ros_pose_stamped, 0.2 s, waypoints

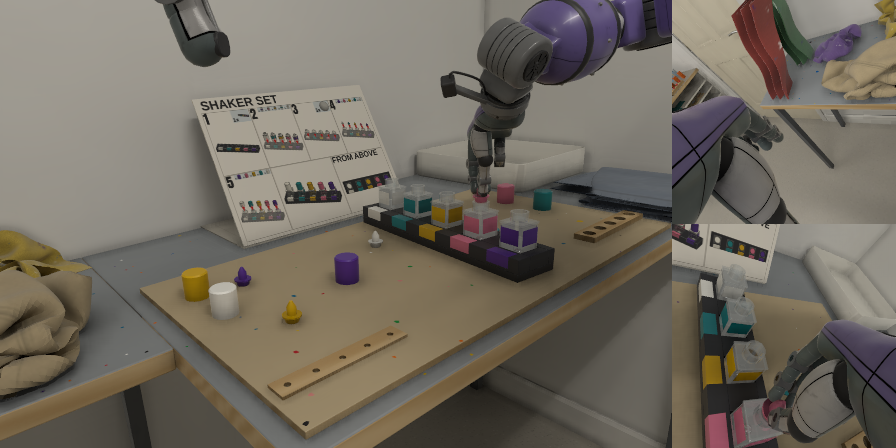R 395 -340 122, 0 1 -100, 36 -93 -1, 4, tips 15 37 124, 24 57 125, 6 55 125, -10 42 56. L 431 330 331, 0 1 -100, -94 -34 0, 96, tips 15 12 123, 21 -106 124, 4 -106 125, -13 -107 122. Base. Camera 247 464 318, 43 -85 -30, -90 -44 -5
right_pose: {position: {x: 0.3954, y: -0.3396, z: 0.1222}, orientation: {x: -0.983, y: -0.181, z: 0.000, w: 0.005}}
right_gripper: {position: 0.0040}
right_thumb: {thumb_x: 0.0149, thumb_y: 0.0369, thumb_z: 0.1239}
right_index: {index_x: 0.0236, index_y: 0.0570, index_z: 0.1253}
right_middle: {middle_x: 0.0056, middle_y: 0.0549, middle_z: 0.1249}
right_ring: {ring_x: -0.0099, ring_y: 0.0423, ring_z: 0.0559}
left_pose: {position: {x: 0.4305, y: 0.3295, z: 0.3313}, orientation: {x: -0.817, y: 0.576, z: 0.001, w: 0.003}}
left_gripper: {position: 0.0960}
left_thumb: {thumb_x: 0.0150, thumb_y: 0.0120, thumb_z: 0.1231}
left_index: {index_x: 0.0211, index_y: -0.1057, index_z: 0.1242}
left_middle: {middle_x: 0.0040, middle_y: -0.1062, middle_z: 0.1253}
left_ring: {ring_x: -0.0125, ring_y: -0.1069, ring_z: 0.1215}
base: {forward: 0.0000, left: 0.0000, turn_left: 0.000}

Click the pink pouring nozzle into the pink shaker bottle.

right_pose: {position: {x: 0.3954, y: -0.3396, z: 0.1162}, orientation: {x: -0.983, y: -0.181, z: -0.001, w: 0.005}}
right_gripper: {position: 0.0000}
right_thumb: {thumb_x: 0.0159, thumb_y: 0.0462, thumb_z: 0.1204}
right_index: {index_x: 0.0222, index_y: 0.0508, index_z: 0.1232}
right_middle: {middle_x: 0.0058, middle_y: 0.0509, middle_z: 0.1228}
right_ring: {ring_x: -0.0099, ring_y: 0.0431, ring_z: 0.0560}
base: {forward: -0.0001, left: 0.0003, turn_left: 0.000}
